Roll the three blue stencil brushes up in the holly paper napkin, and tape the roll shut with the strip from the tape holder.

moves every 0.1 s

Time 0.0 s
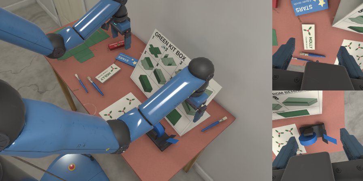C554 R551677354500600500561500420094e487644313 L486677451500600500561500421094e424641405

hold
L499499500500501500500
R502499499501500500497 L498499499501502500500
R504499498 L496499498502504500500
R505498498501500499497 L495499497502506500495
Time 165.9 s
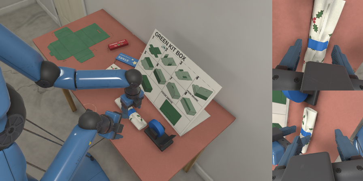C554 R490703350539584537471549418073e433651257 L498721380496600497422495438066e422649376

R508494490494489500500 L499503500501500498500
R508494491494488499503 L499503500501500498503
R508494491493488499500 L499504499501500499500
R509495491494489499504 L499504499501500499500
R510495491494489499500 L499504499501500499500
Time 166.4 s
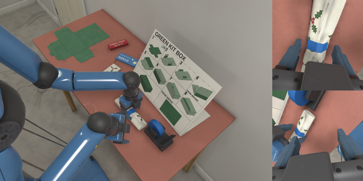C554 R494700345532588534489540409083e428652261 L498723380498600499422498438068e420650375

R511494491494488500503 L500504499501500499495
R511493490494488500500 L499504500
R512493490494488500503 L499504501500500500494
R512494492494488500500 L500504501500500500504
R512495492495488499503 L500503500500500500490
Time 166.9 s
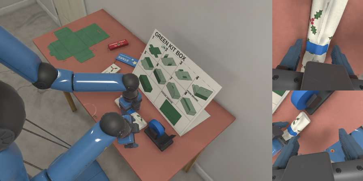C554 R501696339524592531513528405089e427654270 L497725380499600500422500438063e419650375

R511496492495489500500 L500503500
R510496493496491500500 L500503500500500500503
R508497494497492500500 L501503500
R507497495497493500500 L501502500
R505497497497495500500 L500501500
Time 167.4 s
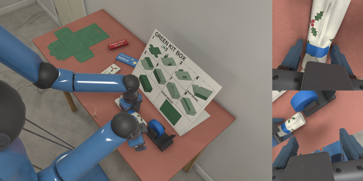C554 R507694336519594528530522407092e430656276 L498727380499600500422499438062e420649375

R504498499498497500500 L500501500
hold
hold
hold
L500500500500500499497
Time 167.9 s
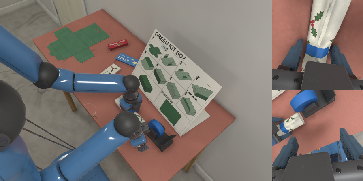C554 R508694335518594527533520408092e432656277 L498728380500600500422500438062e420649375

L500500500500500500496
L499500500500500500508
hold
L500500500500500500497
hold
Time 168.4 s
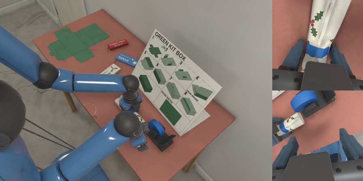C554 R508694335518594527533520408092e432656277 L498728380500600500422500438060e420650375

hold
hold
hold
L500499500500500500497
hold
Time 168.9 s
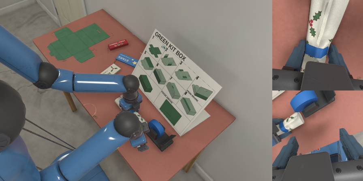C554 R508694335518594527533520408092e432656277 L498728380500600500422500438052e420650375

L500500500500500500497
hold
L500500500500500500497
hold
L500500500500500500497
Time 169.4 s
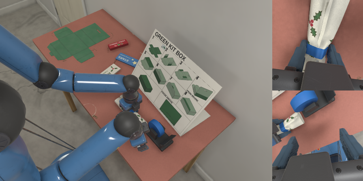C554 R508694335518594527533520408092e432656277 L498728380500600500422500438044e420650375

hold
L499500499500500500497
hold
L500500500500500500497
hold
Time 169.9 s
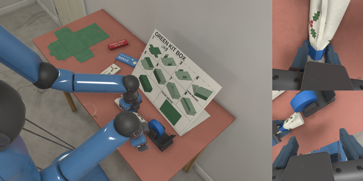C554 R508694335518594527533520408092e432656277 L498728380500600500422500438038e420650375

hold
hold
hold
hold
L500499500500500500505
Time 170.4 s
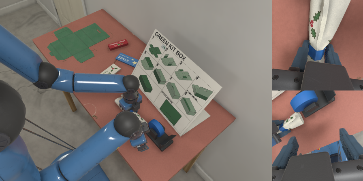C554 R508694335518594527533520408092e432656277 L498728380500600500422500438038e420650375

hold
hold
hold
L500500500500500500505
L500500500500500500497
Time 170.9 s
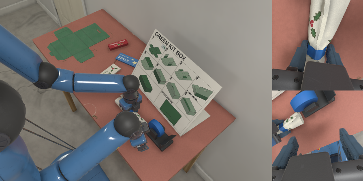C554 R508694335518594527533520408092e432656277 L498728380500600500422500438043e420650375

hold
hold
hold
hold
hold
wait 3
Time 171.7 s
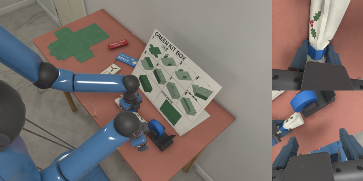C554 R508694335518594527533520408092e432656277 L498728380500600500422500438040e420650375

hold
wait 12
L500500500500500500526
hold
hold
hold
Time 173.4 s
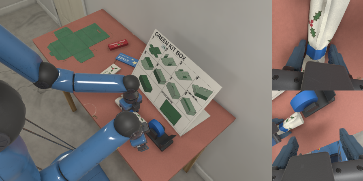C554 R508694335518594527533520408092e432656277 L498728380500600500422500438058e420649375

hold
hold
hold
hold
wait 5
L499495500500500500504
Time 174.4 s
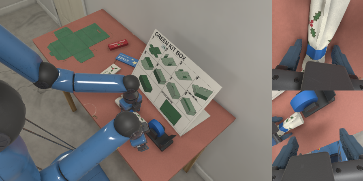C554 R508694335518594527533520408092e432656277 L498727380500600500422500438066e420649375

L499489499500500500512
L499484500
L498480502500500499525
L492478507500500498500
L486478512499500496503
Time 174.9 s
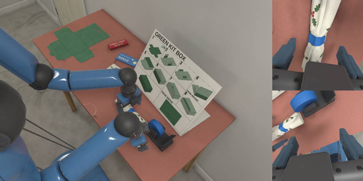C554 R508694335518594527533520408092e432656277 L496718381502600500422501438091e416651375

L483481514499500496500
L482484515500500496500
L482487516500500496500
L482489515500500496500
L480490516500500496500
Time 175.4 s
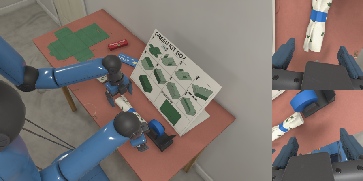C554 R508694335518594527533520408092e432656277 L485709391511599499422508438094e402656376

L478491517500500496500
L478492518501500495500
L478494519501501495500
L479496518500501496500
L481498516500500497500
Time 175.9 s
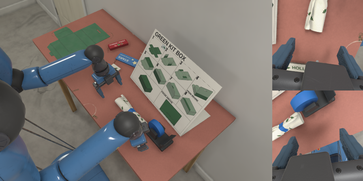C554 R508694335518594527533520408092e432656277 L473705401520598499423515438094e388658375

L485499512501500498500
L489499508501500498500
L494499504
hold
hold
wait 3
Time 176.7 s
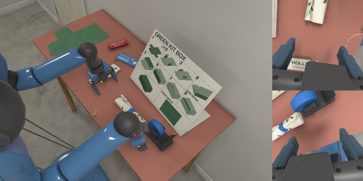C554 R508694335518594527533520408092e432656277 L469705404522598500423517438094e383658373

L500500500
hold
hold
hold
hold
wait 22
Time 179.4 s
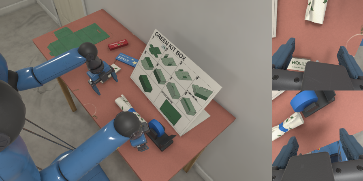C554 R508694335518594527533520408092e432656277 L470705404522598500423517438094e383658373

hold
hold
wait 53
L502500498500500501496
L506500495500500502485
L511501492500500502500
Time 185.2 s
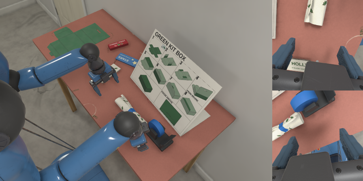C554 R508694335518594527533520408092e432656277 L471705402520598500423516438088e384658374

L516502490500500503471
L518504487500500504500
L520504485500499505484
L519504485499499505500
L519505486499500505486
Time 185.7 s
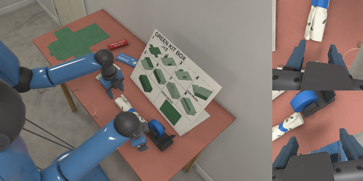C554 R508694335518594527533520408092e432656277 L482708395511599499422509438044e396657376

L519506486499500505500
L519506486499500504487
L518508486499500504500
L518510486499500505491
L520511486499500505500
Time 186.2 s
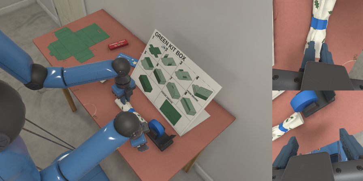C554 R508694335518594527533520408092e432656277 L492713387502600498422500437015e410653377

L522511485499500505494
L518512487499500505500
L512515491499500503500
L506517495
L501518498
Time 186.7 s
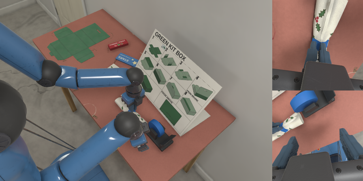C554 R508694335518594527533520408092e432656277 L499721382496600497422494438008e423648377

L499514499
L499509500500500500500
L500504500
hold
hold
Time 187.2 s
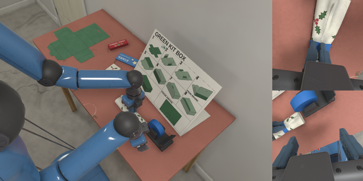C554 R508694335518594527533520408092e432656277 L499724382496600497422495438008e424648377

hold
L498502500500500500497
L498503499
L496502497501500499500
L495502497
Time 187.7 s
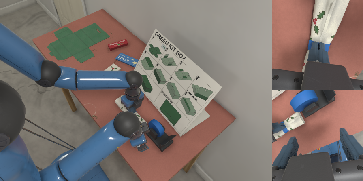C554 R508694335518594527533520408092e432656277 L498724381497600498422496438000e423648376

L494502496501500499506
L494502496501500498500
L494503496
L494503496501500499500
L494502495501500499500
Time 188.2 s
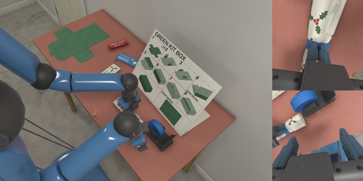C554 R508694335518594527533520408092e432656277 L496724379499600499422499437007e418650375

L494502495501500499500
L494502495501500499500
L494502495501500498500
L494502496501500498500
L494502496501500499500
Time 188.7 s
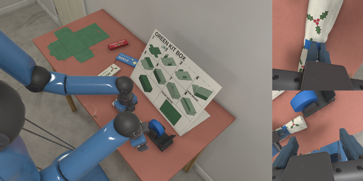C554 R508694335518594527533520408092e432656277 L493724376503600502422503437007e413653374

L494502496501500499500
L495503497
L496503498
L497502499500500500500
L498502499
